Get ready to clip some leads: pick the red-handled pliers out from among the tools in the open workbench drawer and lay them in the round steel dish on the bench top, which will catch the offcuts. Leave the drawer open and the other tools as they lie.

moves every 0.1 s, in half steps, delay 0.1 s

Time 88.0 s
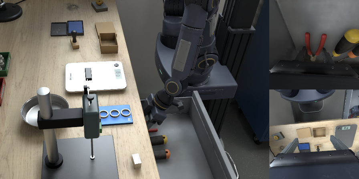C542 R496647550500600500515500401110e542610609 L518740459451587492516500401053e559616488

hold
L507486502
L515474503
L526464499500500497500
L533460499501500494500
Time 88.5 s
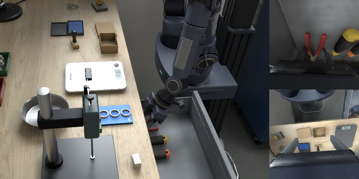C542 R496647550500600500515500401110e542610609 L520737459451587492516500401053e567613490

L537458498502500493500
L537466498502498493500
L533474496503498495500
L530480496502500496500
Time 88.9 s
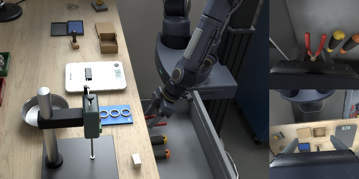C542 R496647550500600500515500401110e542610609 L528730458455589493516501401053e586612492

L530480496501500494500e571510498
L530478496501498494500e558508507
L533476496501498492500e553508513
L549466496502498490500
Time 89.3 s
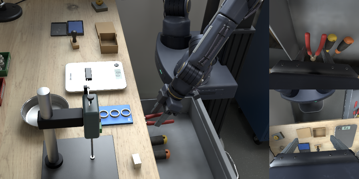C542 R496647550500600500515500401110e542610609 L534726457459591494517501401053e600614493

L565454493501498489500
L560456494499498490500
L538470499501498494500
L517484502
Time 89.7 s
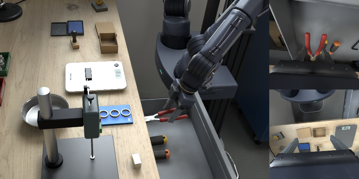C542 R496647550500600500515500401110e542611609 L545718456466594494518501402053e612616501

L507492502502500499500
hold
L500498503
hold
